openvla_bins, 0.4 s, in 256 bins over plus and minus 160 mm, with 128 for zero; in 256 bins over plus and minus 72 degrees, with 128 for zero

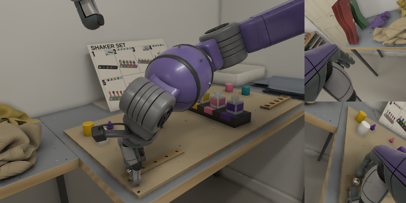R -45 164 520, 5 95 30, -32 -27 91, 14, tips 17 26 106, 17 68 107, 6 44 74, -10 40 65. L -107 -68 189, 5 95 29, 99 -1 -12, 96, tips 15 12 123, 21 -106 124, 4 -106 125, -13 -107 122. Base. Camera 318, -5 -95 -30

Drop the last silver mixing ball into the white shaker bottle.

128 130 129 128 128 128 18 129 131 129 129 125 129 129 128 130 128 128 130 128 128 128 128 128 128 255 128 128 128 128 128 128 128 128 128 128 128 128 128 128 128
